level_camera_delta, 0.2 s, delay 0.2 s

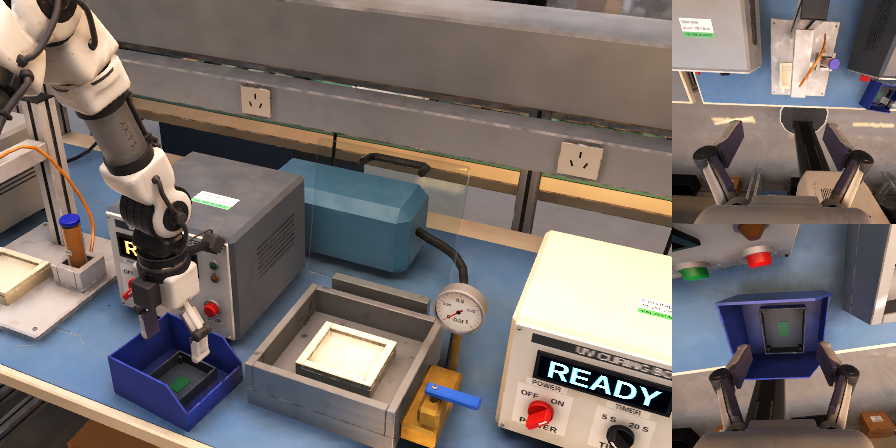R -218 651 772, 0 100 0, 85 0 -53, 81. L -600 331 1032, 0 100 0, 91 0 -42, 96. Camera 1586, 1 51 86, 100 -1 0

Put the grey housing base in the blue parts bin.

R493418486500500500515 L500500500500500500500
